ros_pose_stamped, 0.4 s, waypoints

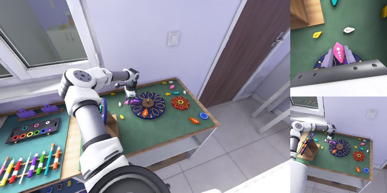R 816 -81 830, 0 24 -97, 100 4 0, 35. Base. Camera 247 -25 1439, 67 -22 -71, -31 -95 0
pose: {position: {x: 0.8161, y: -0.0807, z: 0.8303}, orientation: {x: -0.689, y: -0.715, z: -0.086, w: 0.086}}
gripper: {position: 0.0347}
base: {forward: 0.0000, left: 0.0000, turn_left: 0.000}

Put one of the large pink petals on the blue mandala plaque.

pose: {position: {x: 0.7732, y: -0.1357, z: 0.8176}, orientation: {x: -0.610, y: -0.784, z: -0.073, w: 0.094}}
gripper: {position: 0.0250}
base: {forward: -0.0001, left: 0.0000, turn_left: 0.000}
